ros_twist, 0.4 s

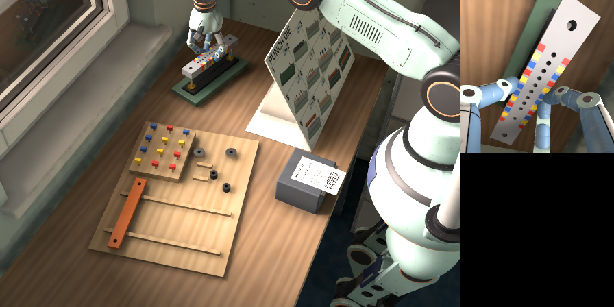R 646 -212 97, -5 1 -100, 95 -31 -5, 24, tips 0 -34 146, 7 12 141, -3 12 141. Base. Camera 85 963 1149, 25 -61 -75, -92 -40 1

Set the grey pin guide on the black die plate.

twist: {linear: {x: -0.001, y: 0.000, z: -0.022}, angular: {x: 0.02, y: 0.01, z: 0.00}}
gripper: {position: 0.009}
thumb: {thumb_x: 0.000, thumb_y: 0.000, thumb_z: 0.000}
index: {index_x: 0.000, index_y: 0.000, index_z: 0.000}
middle: {middle_x: 0.000, middle_y: -0.003, middle_z: -0.003}
cmd_vel: {linear: {x: 0.000, y: 0.000}, angular: {z: 0.000}}
